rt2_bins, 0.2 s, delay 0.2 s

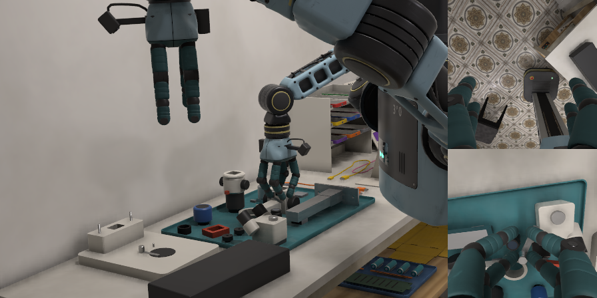R 242 -447 110, -1 0 -100, 77 64 -1, 8, tips 19 -12 131, 19 12 131, -19 13 131, -19 -12 131. L 494 238 430, 0 0 -100, 0 -100 0, 112, tips 19 66 131, 19 -66 131, -19 -66 131, -19 66 131. Base. Camera 526 1186 567, -9 -97 -20, -99 11 -5

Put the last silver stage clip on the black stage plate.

0 168 137 130 127 128 153 238 128 128 128 128 128 128 128 128 128 128 128 128 128 128 128 128 128 128 0 128 128 128 128 128 128 128 128 128 128 128 128 128 128 128
